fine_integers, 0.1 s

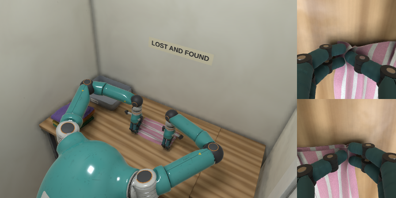R 494 -122 816, 0 0 -100, -100 -5 0, 1, tips 0 -7 141, 12 11 144, -12 10 144. L 483 102 815, 0 0 -100, 100 3 0, 0, tips 0 6 140, 12 -9 143, -12 -9 143. Base. Camera -332 -502 1885, 65 42 -63, 57 -82 4
49376,-12211,81579,22796,-21582,17,78,0,-733,14112,1151,1070,14365,-1152,1041,14379,48253,10239,81491,-21844,-22572,70,0,0,615,14028,1151,-881,14305,-1152,-915,14344,0,0,0

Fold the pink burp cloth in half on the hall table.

49392,-12228,81299,22786,-21577,27,203,0,-991,14327,1152,1012,14474,-1151,994,14491,48318,10314,81191,-21839,-22569,64,37,0,827,14237,1152,-876,14413,-1151,-912,14444,0,-5,-1
